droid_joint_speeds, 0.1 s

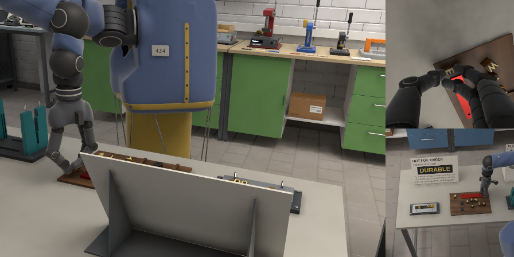R joints 127 52 -131 117 -70 14 28, 669 -371 920, 0 1 -100, -52 86 1, 2, tips 0 -20 177, 15 17 180, -15 -7 164. Torso joints 605. Base. Camera 1599 -322 1358, -90 26 -35, 26 97 4

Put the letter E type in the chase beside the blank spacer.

[0.12, 0.00, 0.07, 0.00, -0.13, 0.13, -0.01, 1.00, 0.000, 0.000, 0.000, 0.000, 0.000, 0.000, 0.000, 0.000, 0.000, 0.001, 0.000, 0.000, 0.00]
